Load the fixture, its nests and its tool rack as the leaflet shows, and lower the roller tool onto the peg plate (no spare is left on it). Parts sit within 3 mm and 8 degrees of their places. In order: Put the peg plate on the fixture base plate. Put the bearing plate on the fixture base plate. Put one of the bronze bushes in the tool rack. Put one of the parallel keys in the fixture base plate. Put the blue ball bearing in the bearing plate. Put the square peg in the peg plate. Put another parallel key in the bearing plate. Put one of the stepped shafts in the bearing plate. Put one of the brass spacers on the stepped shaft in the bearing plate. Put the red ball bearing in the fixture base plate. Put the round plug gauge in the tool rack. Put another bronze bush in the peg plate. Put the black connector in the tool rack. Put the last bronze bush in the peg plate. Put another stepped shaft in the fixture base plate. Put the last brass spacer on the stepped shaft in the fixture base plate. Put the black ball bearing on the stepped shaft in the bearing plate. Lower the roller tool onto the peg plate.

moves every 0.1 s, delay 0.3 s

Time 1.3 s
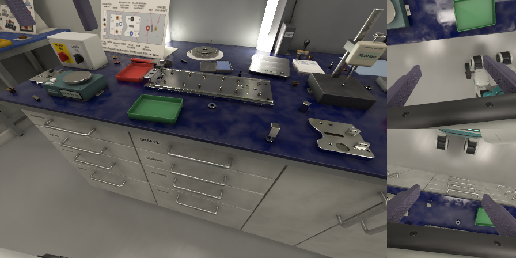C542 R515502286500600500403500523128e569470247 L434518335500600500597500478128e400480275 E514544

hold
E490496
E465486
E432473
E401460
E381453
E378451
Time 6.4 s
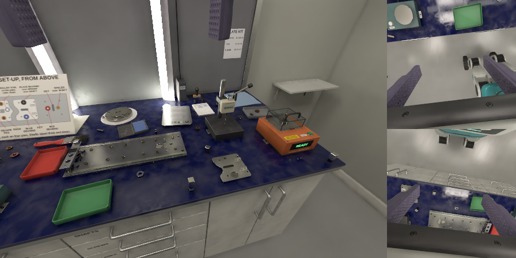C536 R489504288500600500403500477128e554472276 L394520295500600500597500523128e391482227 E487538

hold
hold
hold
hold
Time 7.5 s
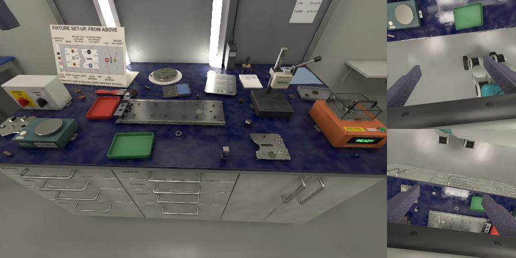C544 R502501289500600500400500499128e563470264 L411517317500600500600500501128e392480251 E500546

B500500552
B500500559
L499500500 B500500565
B500500570
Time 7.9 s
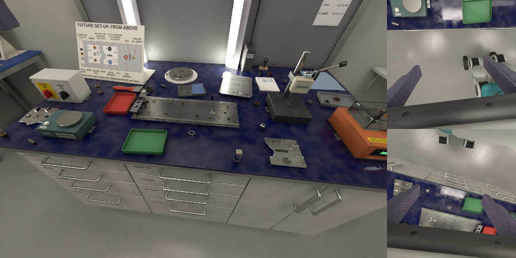C544 R501501289500600500400500499128e563470264 L411517317500600500600500501128e392480251 E500546

R499500500 B500500574
B500500576
L499500499 B500500578
B500500579
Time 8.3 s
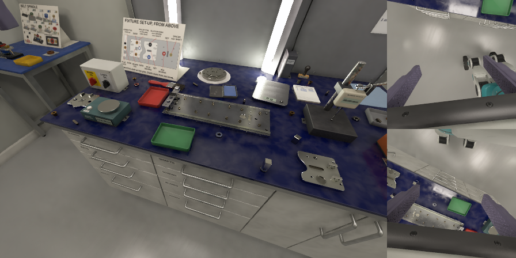C544 R501501289500600500400500499128e562470264 L411517317500600500600500501128e392480251 E500546

B500500578
B500500576
B500500572
B500500568
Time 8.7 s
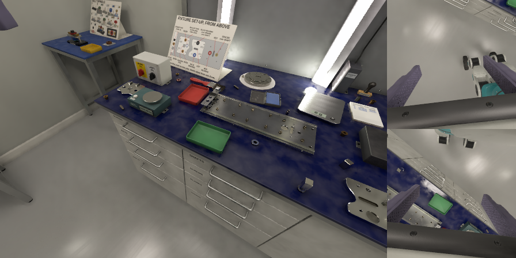C544 R501501290501600500400501499128e562470264 L411517317500600500600500501128e392480251 E500546

L501500500 B500500562
B500500556
B500500548
R501500500 B500500540
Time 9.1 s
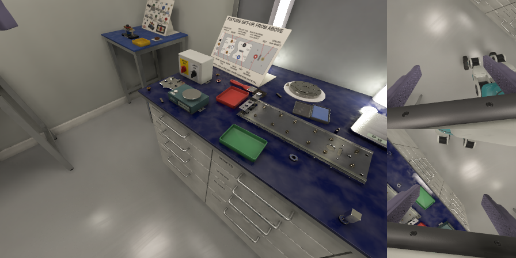C544 R501501290501600500400501499128e561470265 L411517317501600500600499501128e391480248 E500546

L501499501 B500500531
B500500521
R501500500 B500500511
L501500501 B502500504
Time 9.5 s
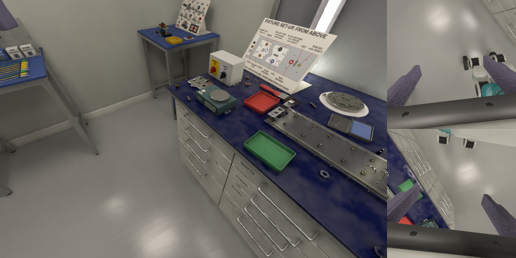C544 R501501289501600500400501499128e562470264 L411517317501600500600499501128e392480251 E500546

B510500500
B523500499
B535500500
B545500500
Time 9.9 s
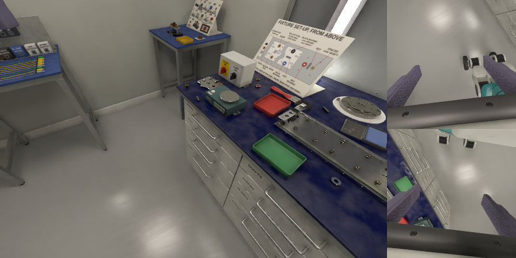C544 R501501289501600500400501499128e563470264 L411517317500600500600500501128e393480252 E500546

B553500500
B559500500
B562500500
R500500501 L500501501 B562500500
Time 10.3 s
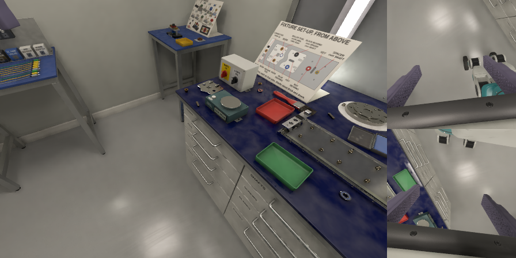C544 R501501289500600500400500499128e563470264 L411517317500600500600500501128e393480252 E500546

B560500500
B556500500
B549500500
B540500500
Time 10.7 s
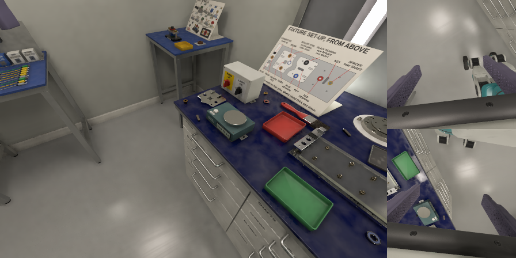C544 R502501289500600500400500499128e563469263 L411517317500600500600500501128e393480251 E500546

B529500500
B517500500
B505500499
B499500493
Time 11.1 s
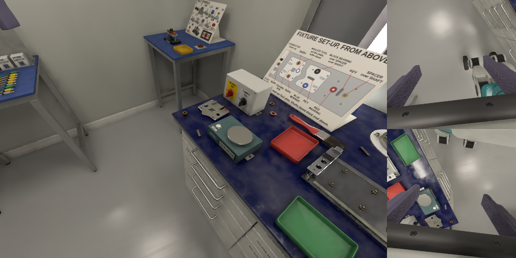C545 R502501289500600500400500499128e563469263 L411517317500600500600500501128e393479251 E500546

B499500484
B500500475
L501501502 B501500465
R501500501 L501500501 B501500456
